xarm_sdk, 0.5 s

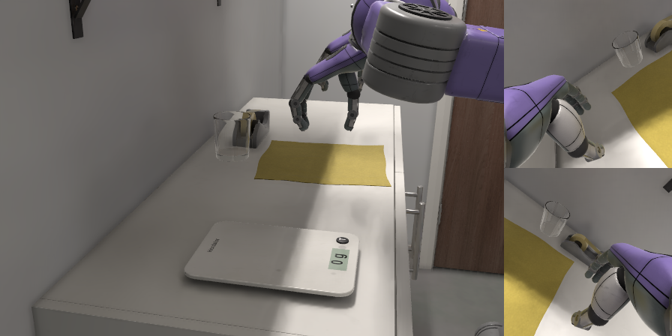R 497 -328 134, 0 0 -100, 100 3 0, 60, tips 15 9 124, 21 84 126, 4 84 125, -12 84 122. L 495 13 136, -1 0 -100, -100 -3 1, 60, tips 15 -9 124, 21 -84 126, 4 -84 125, -12 -84 122. Camera 405 968 389, 21 -92 -33, -97 -23 0
right.set_servo_cartesian([497.2, -328.5, 133.9, -179.8, 0.2, 91.9])
right.set_gripper_position(534)
right.move_thumb(15.1, 8.9, 124.4)
right.move_index(21.0, 83.9, 125.6)
right.move_middle(4.0, 84.4, 125.4)
right.move_ring(-12.5, 84.4, 121.7)
left.set_servo_cartesian([494.6, 13.2, 136.4, 179.7, 0.2, -88.2])
left.set_gripper_position(528)
left.move_thumb(15.2, -9.4, 124.4)
left.move_index(20.9, -84.0, 125.6)
left.move_middle(4.1, -84.1, 125.3)
left.move_ring(-12.4, -84.2, 121.6)

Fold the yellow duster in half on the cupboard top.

right.set_servo_cartesian([518.1, -309.9, 72.5, -180.1, 0.1, 93.4])
right.set_gripper_position(285)
right.move_thumb(15.0, 21.0, 124.5)
right.move_index(21.0, 68.1, 125.7)
right.move_middle(4.0, 68.9, 125.5)
right.move_ring(-12.5, 68.9, 121.8)
left.set_servo_cartesian([502.6, -38.8, 73.3, 180.2, 0.0, -86.6])
left.set_gripper_position(278)
left.move_thumb(15.2, -21.5, 124.5)
left.move_index(20.9, -68.2, 125.7)
left.move_middle(4.1, -68.6, 125.4)
left.move_ring(-12.4, -69.0, 121.7)
